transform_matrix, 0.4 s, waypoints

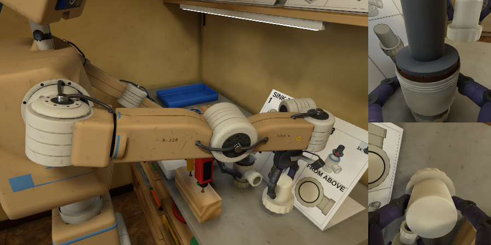R 529 -291 121, 0 0 -100, -96 -27 0, 53, tips 0 -33 146, 0 36 146. L 539 -113 59, 45 -86 -26, -89 -46 0, 62, tips 0 39 145, 0 -40 147. Base. Camera 63 -688 624, 36 81 -47, 91 -41 -1
right matrix: 0.268 -0.963 0.000 0.529 -0.963 -0.268 0.001 -0.291 -0.001 0.000 -1.000 0.121; gripper: 0.053; thumb: 0.000 -0.033 0.146; index: 0.000 0.036 0.146
left matrix: 0.120 -0.887 0.446 0.539 -0.233 -0.462 -0.856 -0.113 0.965 -0.001 -0.262 0.059; gripper: 0.062; thumb: 0.000 0.039 0.145; index: 0.000 -0.040 0.147
base: 0.000 0.000 0.000

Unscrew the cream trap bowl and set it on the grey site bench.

right matrix: 0.264 -0.964 -0.002 0.525 -0.964 -0.264 0.003 -0.297 -0.004 0.001 -1.000 0.079; gripper: 0.038; thumb: 0.000 -0.002 0.135; index: 0.000 -0.010 0.127
left matrix: 0.121 -0.887 0.445 0.539 -0.231 -0.462 -0.856 -0.113 0.965 0.001 -0.261 0.059; gripper: 0.047; thumb: 0.000 0.007 0.136; index: 0.000 0.008 0.129
